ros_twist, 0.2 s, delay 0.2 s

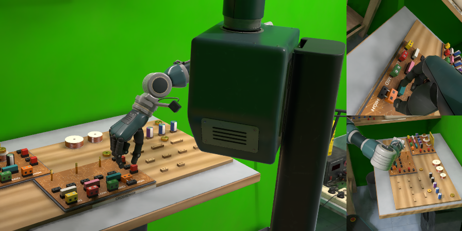R 375 -218 80, 0 0 -100, 49 87 0, 14, tips 15 26 124, 15 67 126, 6 43 74, -10 40 66, -21 39 60. Base. Camera -150 931 705, 31 -88 -36, -94 -35 4

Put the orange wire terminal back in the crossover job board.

twist: {linear: {x: 0.002, y: 0.003, z: -0.046}, angular: {x: 0.00, y: 0.00, z: 0.02}}
gripper: {position: 0.022}
thumb: {thumb_x: -0.001, thumb_y: -0.028, thumb_z: 0.000}
index: {index_x: 0.000, index_y: 0.026, index_z: 0.000}
middle: {middle_x: 0.000, middle_y: 0.000, middle_z: 0.000}
ring: {ring_x: 0.000, ring_y: 0.000, ring_z: 0.000}
little: {little_x: 0.000, little_y: 0.000, little_z: 0.000}
cmd_vel: {linear: {x: 0.000, y: 0.000}, angular: {z: 0.00}}
